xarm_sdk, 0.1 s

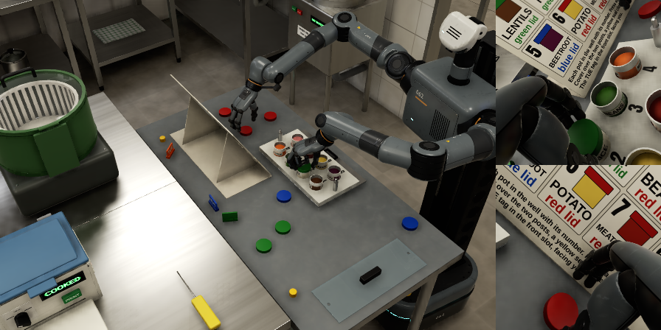R 587 -470 48, 0 0 -100, 96 26 0, 66, tips 16 6 124, 27 88 125, 6 88 125, -13 40 67. L 516 -142 71, 0 0 -100, -88 47 0, 44, tips 17 -16 123, 26 -76 124, 6 -76 125, -14 -43 57. Base. Camera 1240 1019 1349, -29 -67 -68, -90 43 -3
right.set_servo_cartesian([586.5, -469.8, 48.0, 180.0, 0.0, 105.3])
right.set_gripper_position(582)
right.move_thumb(16.5, 5.6, 123.6)
right.move_index(27.3, 87.7, 124.9)
right.move_middle(5.6, 88.0, 124.7)
right.move_ring(-13.1, 40.3, 66.6)
left.set_servo_cartesian([516.1, -141.9, 70.6, -179.8, 0.2, -117.8])
left.set_gripper_position(389)
left.move_thumb(17.1, -15.6, 123.5)
left.move_index(26.2, -76.2, 124.5)
left.move_middle(5.6, -75.8, 124.8)
left.move_ring(-13.5, -42.7, 56.9)
base.move(0.0, 0.0, 0.0)

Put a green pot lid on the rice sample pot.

right.set_servo_cartesian([586.4, -469.7, 48.1, 180.0, 0.0, 105.3])
right.set_gripper_position(585)
right.move_thumb(16.6, 5.3, 123.6)
right.move_index(27.7, 87.8, 124.9)
right.move_middle(5.6, 88.2, 124.8)
right.move_ring(-13.3, 40.8, 66.4)
left.set_servo_cartesian([515.9, -142.1, 70.9, -179.8, 0.1, -117.8])
left.set_gripper_position(254)
left.move_thumb(18.1, -24.1, 122.5)
left.move_index(26.2, -72.2, 123.9)
left.move_middle(5.6, -72.9, 123.9)
left.move_ring(-13.4, -42.5, 57.1)
base.move(-0.1, 0.0, 0.0)
